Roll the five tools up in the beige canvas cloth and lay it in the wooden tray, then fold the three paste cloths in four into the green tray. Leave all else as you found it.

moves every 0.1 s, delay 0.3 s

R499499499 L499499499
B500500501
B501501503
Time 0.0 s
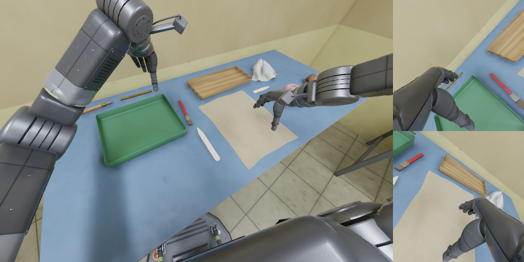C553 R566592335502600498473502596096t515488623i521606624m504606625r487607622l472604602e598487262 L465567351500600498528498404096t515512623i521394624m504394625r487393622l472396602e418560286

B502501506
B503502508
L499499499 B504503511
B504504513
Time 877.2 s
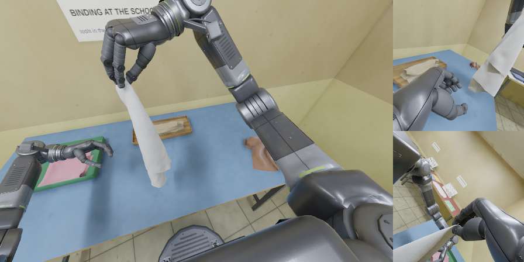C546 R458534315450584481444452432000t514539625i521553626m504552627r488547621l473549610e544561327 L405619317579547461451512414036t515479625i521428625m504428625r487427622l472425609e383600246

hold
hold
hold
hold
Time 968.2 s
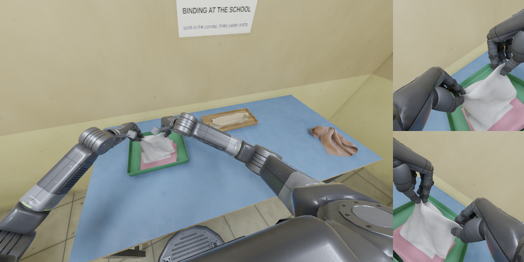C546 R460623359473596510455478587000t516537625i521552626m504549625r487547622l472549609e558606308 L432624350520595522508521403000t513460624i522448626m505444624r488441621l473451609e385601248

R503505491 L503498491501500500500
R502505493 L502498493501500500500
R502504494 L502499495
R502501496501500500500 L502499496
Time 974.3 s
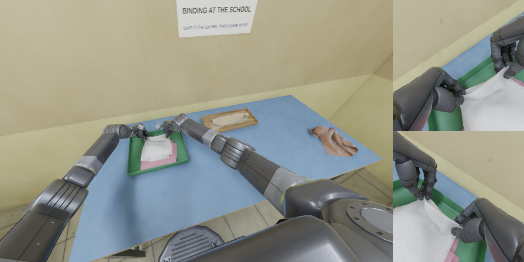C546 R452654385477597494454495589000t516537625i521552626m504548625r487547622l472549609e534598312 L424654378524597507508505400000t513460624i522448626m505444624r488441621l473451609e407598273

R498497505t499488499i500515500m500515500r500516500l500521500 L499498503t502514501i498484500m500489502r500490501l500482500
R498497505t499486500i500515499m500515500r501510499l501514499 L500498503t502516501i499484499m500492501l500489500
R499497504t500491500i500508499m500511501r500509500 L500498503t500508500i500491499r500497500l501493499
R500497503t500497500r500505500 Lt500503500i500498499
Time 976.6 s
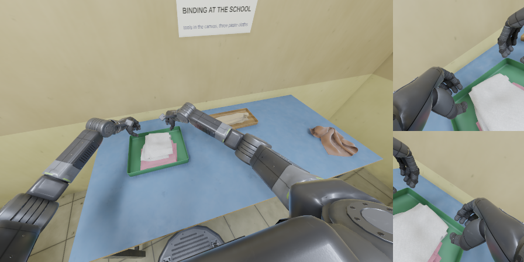C546 R462633385475597504455484588028t515525624i521568625m504569625r487569622l472571609e553598314 L417634369521596517509515402028t515475624i521432625m504432625r488431622l472429609e390596260

R521490473501500501500 L496491467502500500500
R521493472501499501500 L497494466
R522495471501499500500 L497495466501500500500
R522495471501500500500e529502489 L498495466501500500500
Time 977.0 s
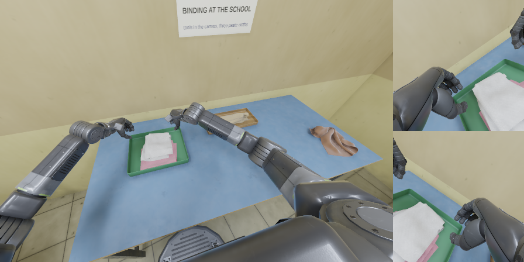C546 R469627378473596508455481587028t515525624i521568625m504569625r487569622l472571609e562600312 L415627360520596520508519402028t515475624i521432625m504432625r488431622l472429609e384596252

R521495472501500500500 L499496466501500501500
R521495472501500501500 L498497465501500501500
R522496472 L498497465501500500500
R520497474501500500500 L498496469501501500500
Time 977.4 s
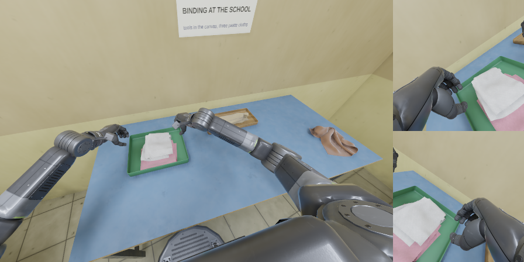C546 R478624366473596510456478587028t515525624i521568625m504569625r487569622l472571609e576602307 L413625346520595523508521403028t515475624i521432625m504432625r488431622l472429609e376596237

R516497478 L500496473501501500500e489487476
R511498484501500500500 L500496480
R508498490 L500498486
R504499495 L500499493
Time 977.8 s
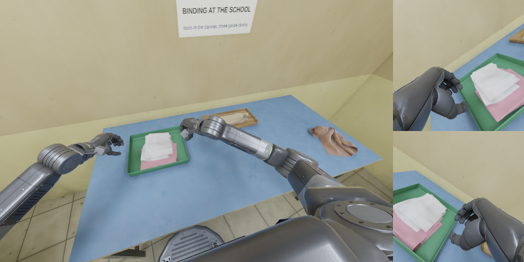C546 R485623356472595511456477587028t515525624i521568625m504569625r487569622l472571609e585603301 L412624333519595524508523403028t515475624i521432625m504432625r488431622l472429609e372592226

hold
hold
hold
hold
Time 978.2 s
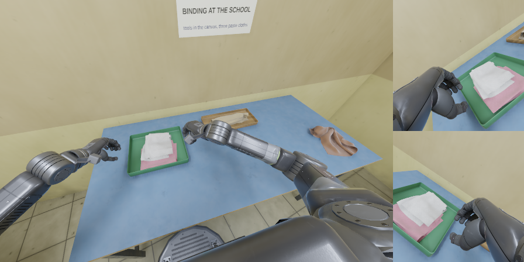C546 R488623352472595512456476586028t515525624i521568625m504569625r487569622l472571609e587603300 L412624328519595525508523403028t515475624i521432625m504432625r488431622l472429609e370590222

hold
B500496500
B499489500
B498480500
R505499500 B497471500
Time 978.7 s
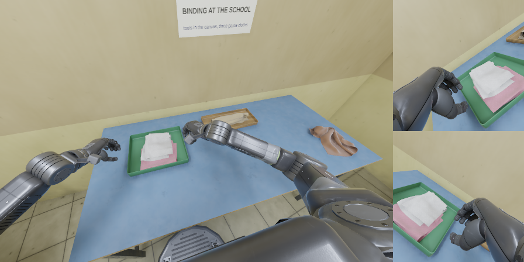C546 R488623352472595512456476586028t515525624i521568625m504569625r487569622l472571609e588603300 L412624328519595524508523403028t515475624i521432625m504432625r488431622l472429609e370590222

B497462500
B496455500
B496449500
L500499499 B495444500
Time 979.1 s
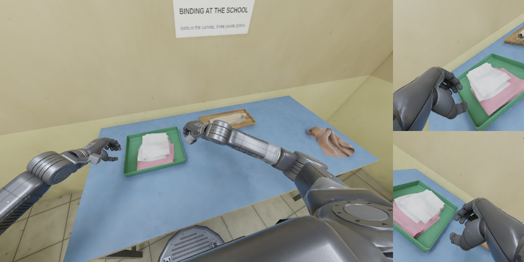C546 R489623352472595512456476586028t515525624i521568625m504569625r487569622l472571609e591603300 L413624329520595524508523403028t515475624i521432625m504432625r488431622l472429609e374590223

B495439501
B494434501
B494432500
B494428500
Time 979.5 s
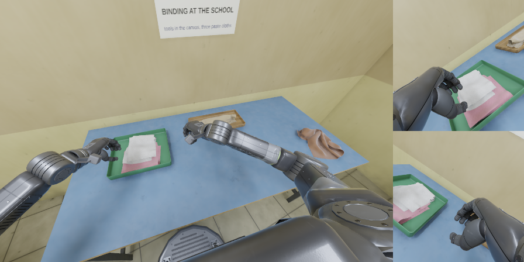C546 R488623352472595512456476586028t515525624i521568625m504569625r487569622l472571609e591603300 L412624328520595524508523403028t515475624i521432625m504432625r488431622l472429609e374590223

B494428500
B494428500
B494430500
B494432501
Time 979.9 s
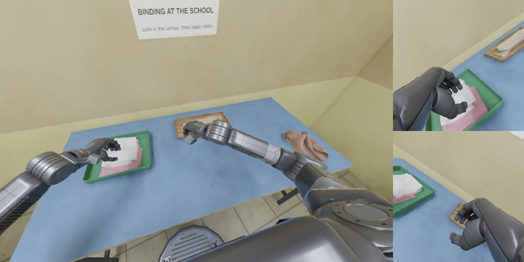C546 R488623352472595512456476586028t515525624i521568625m504569625r487569622l472571609e591603301 L412624328519595524508523403028t515475624i521432625m504432625r488431622l472429609e374590223

B495434501
B495439500
B495444500
B495450500
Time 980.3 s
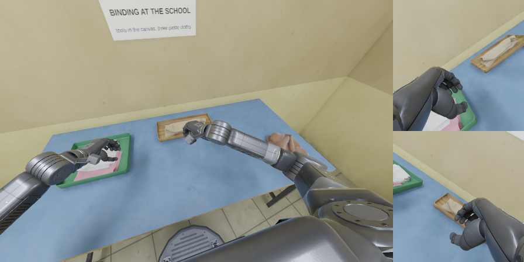C546 R488623352472595512456476586028t515525624i521568625m504569625r487569622l472571609e590603301 L412624328519595524508523403028t515475624i521432625m504432625r488431622l472429609e373590223

B497457500
B497465500
B498473500
B498481500
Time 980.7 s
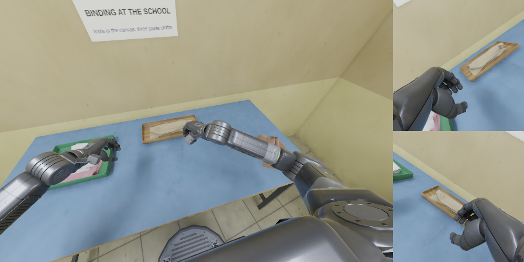C546 R487623352472595512456476586028t515525624i521568625m504569625r487569622l472571609e588603300 L411624328519595524508523403028t515475624i521432625m504432625r488431622l472429609e371590222

B499490500
hold
hold
hold
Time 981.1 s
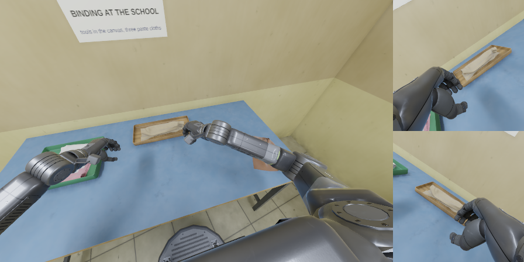C546 R487623352472595512456476586028t515525624i521568625m504569625r487569622l472571609e586603300 L411624328519595524508523403028t515475624i521432625m504432625r488431622l472429609e369590222

hold
hold
hold
hold
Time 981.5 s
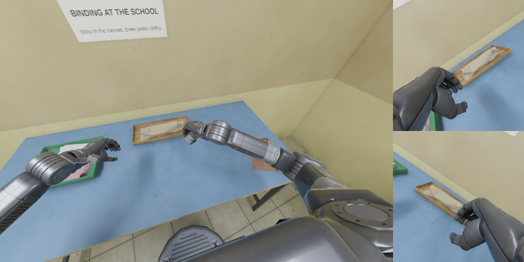C546 R488623352472595512456476586028t515525624i521568625m504569625r487569622l472571609e588603300 L412624328520595524508523403028t515475624i521432625m504432625r488431622l472429609e371590222

hold
hold
R508500502501497499500t500497500i500504500m500503500r500504500l500504500
R517502505501494497500
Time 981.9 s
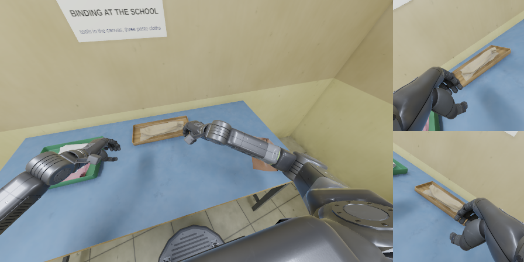C546 R488623352472595512456476586028t515525624i521568625m504569625r487569622l472571609e587603300 L412624328519595524508523403028t515475624i521432625m504432625r488431622l472429609e370590222

R529503508502490495500
R535503510502487493500
R538503512502486493500
R537503512502485493500
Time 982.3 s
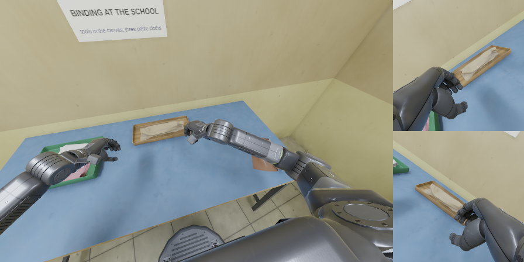C546 R492623353474596511451477584034t515523624i521571625m504571625r487572622l472574609e593599299 L412624328520595524508523403028t515475624i521432625m504432625r488431622l472429609e370590222

R537504511502485493500
R537504511503486493500
R538505512503486493500
R538505512503486493500
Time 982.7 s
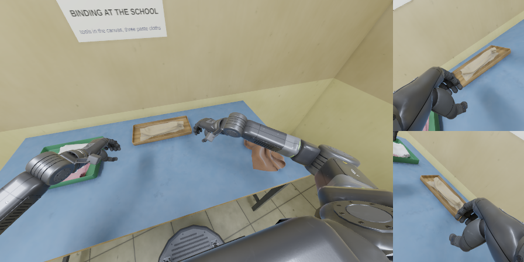C546 R504625357481598510435480573035t515522624i521572625m504572625r487573622l472575609e602591298 L412624328519595524508523403028t515475624i521432625m504432625r488431622l472429609e370590222

R538505512502485493500
R538505512502485492500
R538505512502485492500
R537505512503485493500
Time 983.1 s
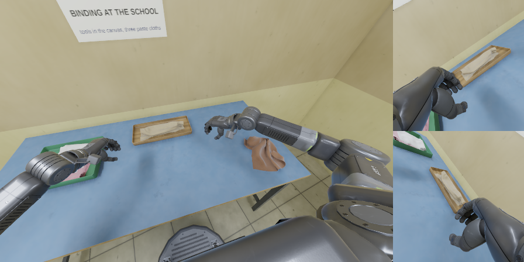C546 R521628362489599511419485557035t515522624i521572625m504572625r487573622l472575609e610580295 L412624328519595524508523403028t515475624i521432625m504432625r488431622l472429609e370590222

R538505512503485493500
R538505512503486492500
R536505511502486492500
R536504512502486492500
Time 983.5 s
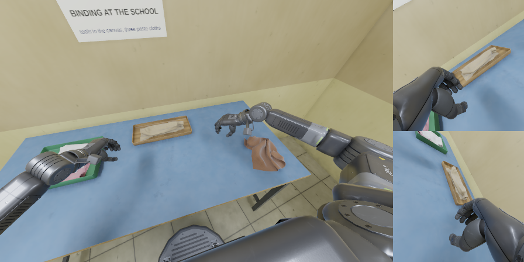C546 R536630367496599513408492539035t515522624i521572625m504572625r487573622l472575609e612578294 L411624328519595524508523403028t515475624i521432625m504432625r488431622l472429609e370590222

R536505511502485493500
R537505511503485492500
R538505511503485492500
R537504511503486492500e495496508
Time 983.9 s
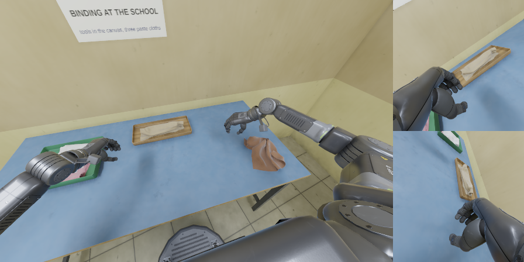C546 R551632372504599515402501520035t515522624i521572625m504572625r487573622l472575609e611577295 L411624328519595524508523403028t515475624i521432625m504432625r488431622l472429609e370590222

R534504510502487493500
R528504508502489494500
R521503505501492496500
R514501503501495497500
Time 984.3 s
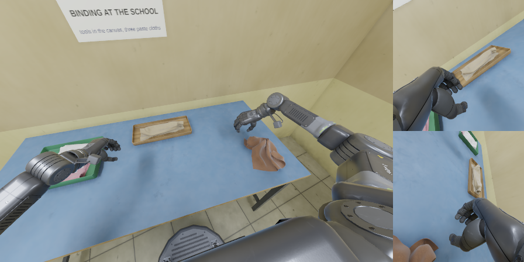C546 R566635376510597520401510501035t515522624i521572625m504572625r487573622l472575609e609577297 L411624328519595524508523403028t515475624i521432625m504432625r488431622l472429609e370590222

R507500501
hold
hold
hold
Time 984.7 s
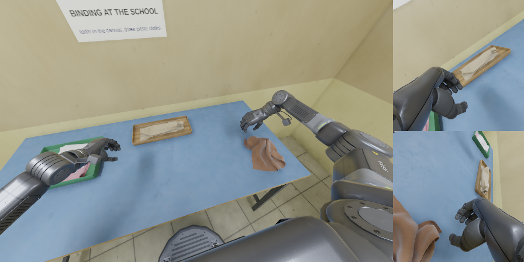C546 R573636378512597523401515491035t515522624i521572625m504572625r487573622l472575609e608577299 L411624328519595524508523403028t515475624i521432625m504432625r488431622l472429609e370590222

hold
hold
R499499500
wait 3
R499501500499502500500t500505500i500496500m500495500r500494500l500495500
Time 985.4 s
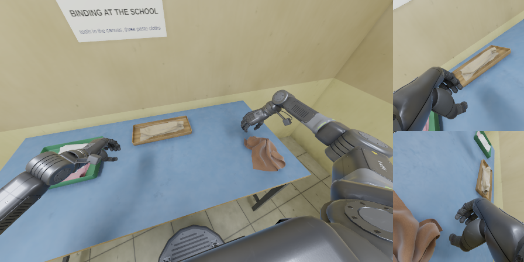C546 R574636378513596523402516491035t515522624i521572625m504572625r487573622l472575609e608577299 L411624328519595524508523403028t515475624i521432625m504432625r488431622l472429609e370590222

R498505500498504500500
R497509501496506501500m500495500r500494500l501495500
R497512502495508502500t500503500i500496500m500496500r500496500l501496500
R497512503495510502500t500503500
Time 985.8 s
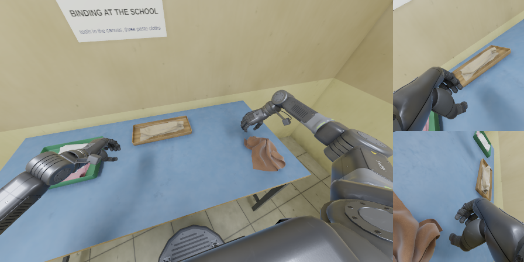C546 R573637379513597521401515493028t515525624i521569625m504568625r487568622l472571609e607577300 L411624328519595524508523403028t515475624i521432625m504432625r488431622l472429609e370590222

R498512503495510502500t500499500i500501500m500499500l500498500
R498512502495510501500t500505499i500499500m500498499
R498512502495509501500t500501500m500499500
R498513502495509501500t500504500m500498500
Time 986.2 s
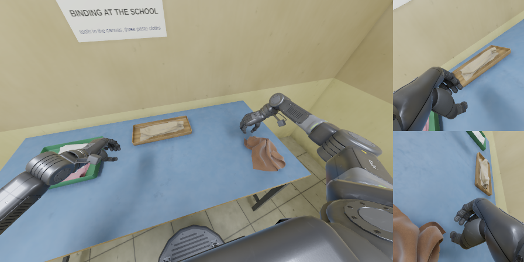C546 R572643380513598513401513504022t515528624i521566625m504565625r487565622l473567609e604580302 L411624328519595524508523403028t515475624i521432625m504432625r488431622l472429609e370590222

R498513503495509502500t501510497i500495498m500497499
R497514502494510502500t500499500i500499500m500501500
R497514502495509502500t500497501
R497516502496508501500
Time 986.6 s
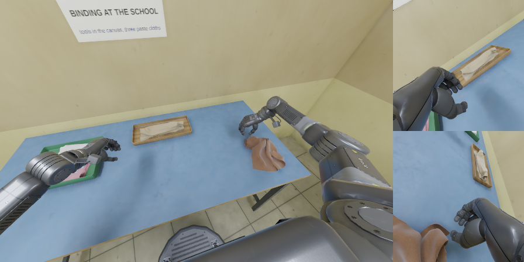C546 R572648381512599504402511515016t515532623i521564625m504563625r487564622l473567609e600582304 L411624328519595524508523403028t515475624i521432625m504432625r488431622l472429609e370590222

R497517502497506501500
R499518501498504500500
R500516500499502500500
R500513499
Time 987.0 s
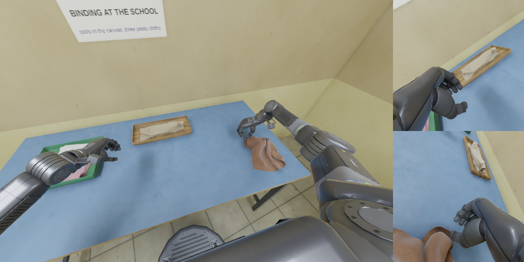C546 R571655382510599496404510526020t515530624i521564625m504564625r487564622l473567609e595585306 L411624328519595524508523403028t515475624i521432625m504432625r488431622l472429609e370590222

R500508499
R500504499
hold
hold
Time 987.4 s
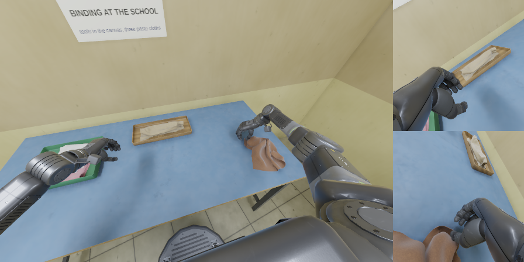C546 R571661382510599495404511527020t515529624i521564625m504564625r487564622l473567609e592588308 L411624328519595524508523403028t515475624i521432625m504432625r488431622l472429609e370590222

hold
R501500499500500501500
R502501498
R503503498501500502500
R504504498501500502500
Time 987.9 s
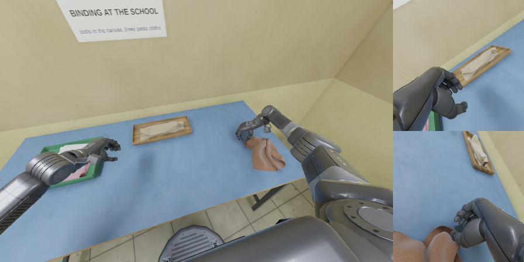C546 R571661382510599495404511527020t515529624i521564625m504564625r487564622l473567609e591588308 L411624328519595524508523403028t515475624i521432625m504432625r488431622l472429609e370590222

R504505498501500502500
R503505497
R503505497500500501500
R503504498
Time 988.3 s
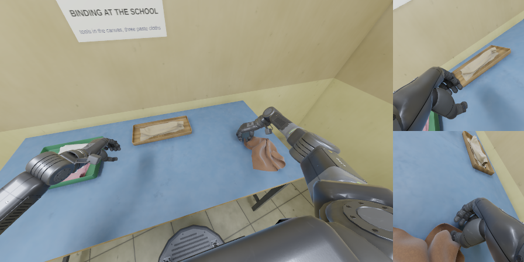C546 R572663382507600496404508527020t515529624i521564625m504564625r487564622l473567609e590589308 L411624328519595524508523403028t515475624i521432625m504432625r488431622l472429609e370590222

R502502499
R502501499
hold
hold
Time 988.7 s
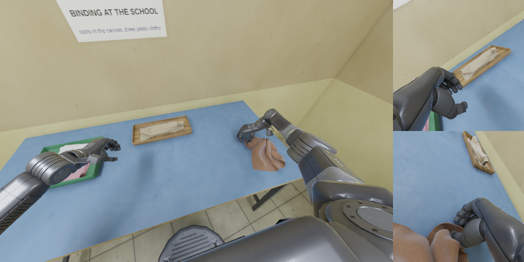C546 R573665381506600496404507527020t515530624i521564625m504564625r487564622l473567609e589589308 L411624328519595524508523403028t515475624i521432625m504432625r488431622l472429609e370590222

hold
Rt500505500i500496500m500496500r500494500l500495500
R502499498
Rt500505500i500496500m500496500r500494500l500495500
R502498499t500505500i500496500m500496500r500494499l500495500
R501498499t500504500i500496500m500496500r500494500l500495500
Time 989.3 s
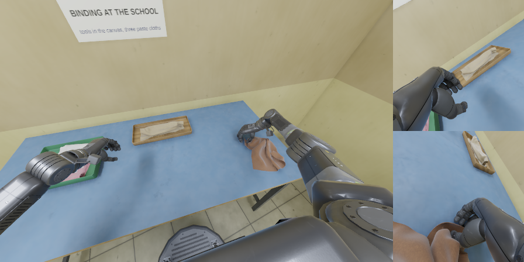C546 R573665381506600496404507527018t515530624i521564625m504564625r487563622l472566609e589589308 L412624328519595524508523403028t515475624i521432625m504432625r488431622l472429609e370590222

Rt500505500i500496500m500496500r500494500l500495500
R500499499t500505500i500496500m500496500r500495500l500494500
Rt500505500i500496500m500496500r500494500l500495500
Rt500506500i500495500m500495500r500495500l500494500
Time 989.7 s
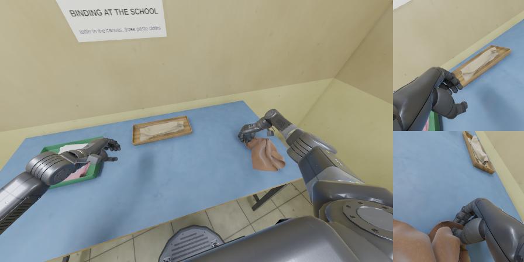C546 R574665381506600496404507527005t515537625i521558625m504558625r487554622l472558609e589589308 L411624328519595524508523403028t515475624i521432625m504432625r488431622l472429609e370590222

Rt500506500i500495500m500495500l500495500
Rt500507499i500494499m500494499
Rt499502498i500492498m500494499
Rt499508497m500497499
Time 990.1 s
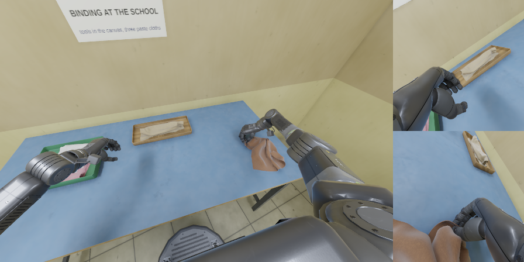C546 R574665381506600496404507527000t515540626i521555626m504554626r487548622l472552610e589589308 L411624328519595524508523403028t515475624i521432625m504432625r488431622l472429609e370590222

Rt500515495i499490497m500496498
Rt501521494i499489496m500496498
Rt501522493
hold
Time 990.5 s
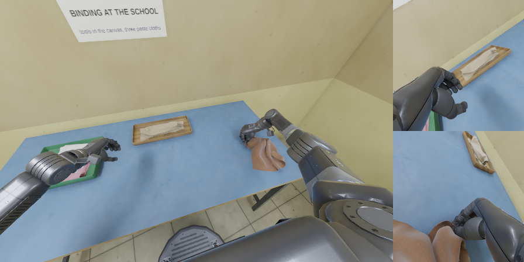C546 R574665381506600496404507527000t515539626i522552626m504550626r487547622l472549609e589589308 L412624328519595524508523403028t515475624i521432625m504432625r488431622l472429609e370590222

Ri498488495m501495498
hold
R499497499501500500500 Lt500504500i500495500m500496500r500496500l500496500
R496490500503499500500 L500498499500501499500t500505500i500494500m500494500r500494500l500494500
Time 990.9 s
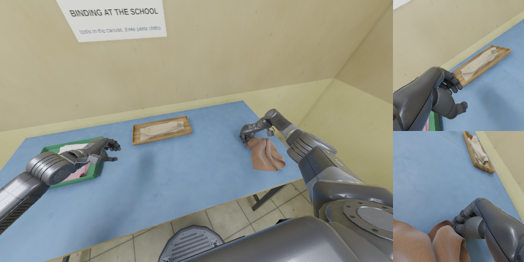C546 R574665381506600496404507527000t515543625i523553626m503550626r487547622l472549609e589589308 L411624328519595524508523403028t515475624i521432625m504432625r488431622l472429609e370590222

R492481500506499501500 L501498500499502498500t500505500
R487470498509497502500e533490481 L501497500498504497500
R485463495511496502500 L501498501498505497500
R485460491510495503500 L500497501498505497500
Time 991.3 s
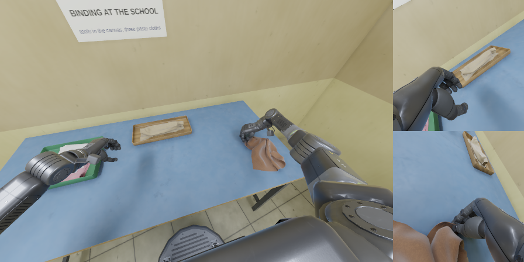C546 R573662381506600499404506527000t516544625i523553626m504550626r487547622l472549609e594589305 L412624328521595524507523403038t515479624i521427625m504427625r488426622l472424609e370589222

R487461489509495503500 L500497501498504496500
R489462488508494503500 L500497501498504496500
R490463488507494503500 L501497501498505496500
R489462488507494504500 L501498501498505496500
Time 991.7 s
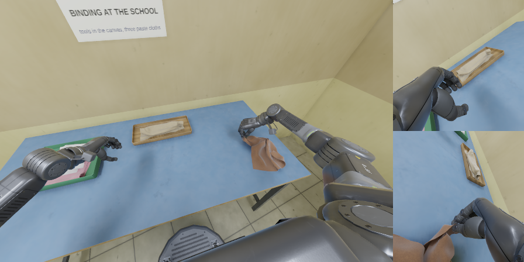C546 R567647379503599513402500521000t516544625i523553626m504550626r487547622l472549609e606583297 L412623329526595519501519402040t515480624i521426625m504426625r488425622l472423609e369588224

R489462488507494504500 L501497501498505496500
R490461488507493503500 L501497501498504496500
R490461489507493503500 L501497501498505496500
R489461489507494503500 L501498501498505496500
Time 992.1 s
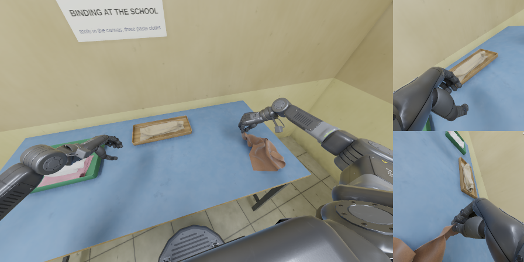C546 R562633375497597523401494513000t515544625i523553626m504550626r487547622l472549609e614578291 L413622329533593514496517401040t515480624i521426625m504426625r488425622l472423609e369587225

R488461488507494503500 L501497501498505496500
R489460487507494503500e510483491 L501498501498504497500
R489459487507493503500e509482492 L501497501498504497500
R488460487506493504500 L501497501498504496500
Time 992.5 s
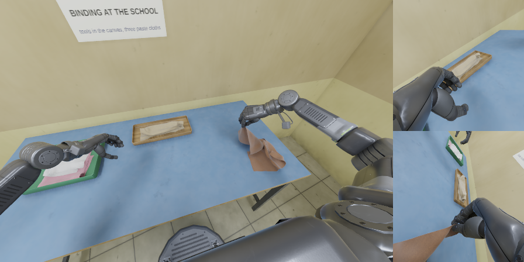C546 R558617371491594532401489503000t515544625i523553626m504550626r487547622l472549609e618572287 L414621330538592509490514402040t515480624i521426625m504426625r488425622l472423609e369587228

R486463487506493504500 L501497501498505496500
R484465487505494504500 L501498501498505496500
R482466487504493504500 L501497501498505496500
R478467486502493504500 L501497501498504496500
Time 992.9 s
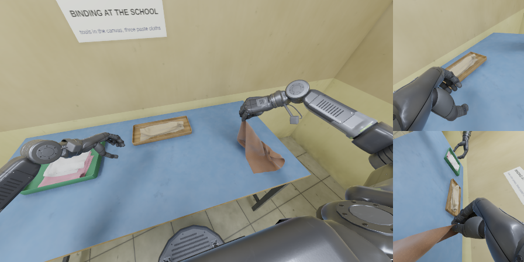C546 R553602366484590540401485493000t515544625i523553626m504550626r487547622l472549609e621567285 L414621330543590504485512402040t515481624i521426625m504426625r488425622l472423609e370588230

R476468485502492504500 L501497502498504496500
R474469486501492504500 L501498502498505496500
R474469486501492504500 L502498502498505496500
R475470487501493504500 L502498501498505497500
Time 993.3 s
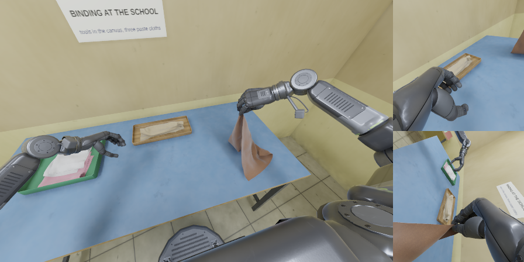C546 R545589361475587542403481483000t515544625i523553626m504549626r487547622l472549609e621565285 L415620331548588499479510403040t515481624i521426625m504426625r488425622l472423609e371589233

R477470486501493505500 L501497501498505497500
R477470485501492505500 L501497501498505496500
R476471485501492504500 L502497501498504496500
R475471485502492504500e490500514 L502498501498504496500
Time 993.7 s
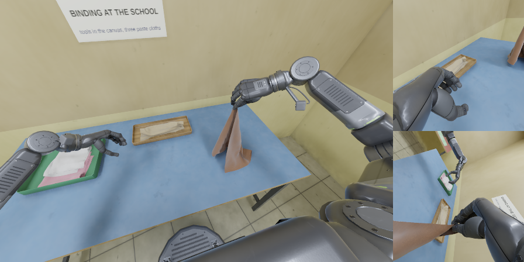C546 R535577356466585540407476473000t515544625i523553626m504549626r487547622l472549609e618567289 L416619331552585493473508404040t515481624i521426625m504426625r488425622l472423609e372590237

R476471485502492505500 L501498501498505497500
R477470484501492505500 L500497502498505496500
R476470484501492504500 L501497502498505496500
R475470486501493504500 L502497501498504496500
